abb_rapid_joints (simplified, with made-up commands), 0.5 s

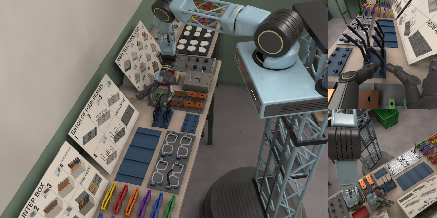R joints 42 89 -21 79 -110 -79 94, 498 -351 69, 31 76 -57, 93 -38 1, 18, tips 0 -22 175, 30 122 159, 0 19 177, -30 123 159. Torso joints 853. Camera 528 1028 1390, -2 -71 -71, -99 10 -7
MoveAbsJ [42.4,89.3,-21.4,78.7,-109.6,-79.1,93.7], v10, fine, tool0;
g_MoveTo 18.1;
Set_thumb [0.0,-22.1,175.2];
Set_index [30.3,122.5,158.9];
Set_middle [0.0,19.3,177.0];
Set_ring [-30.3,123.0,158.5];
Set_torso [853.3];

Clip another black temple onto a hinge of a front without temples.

g_MoveTo 6.6;
Set_thumb [0.0,-15.2,175.7];
Set_index [30.3,124.6,156.6];
Set_middle [0.0,13.0,177.8];
Set_ring [-30.3,124.8,156.3];
